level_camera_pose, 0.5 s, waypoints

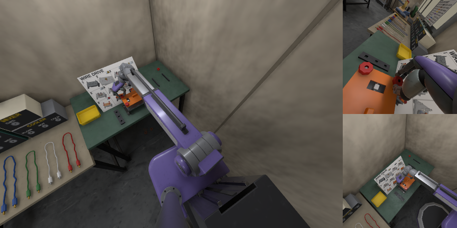R -387 697 571, 0 100 0, -91 0 -41, 21, tips 15 30 122, 24 64 123, 5 67 122, -8 29 64, -17 31 56. Base. Camera 826, 0 86 50, 100 0 0
R403674393500600500409500459021t500500500i500500500m500500500r500500500l500500500 B500500500

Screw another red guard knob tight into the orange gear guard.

R403675393501600500423501564005t502521492i498489498m500489496r500500499l500500501
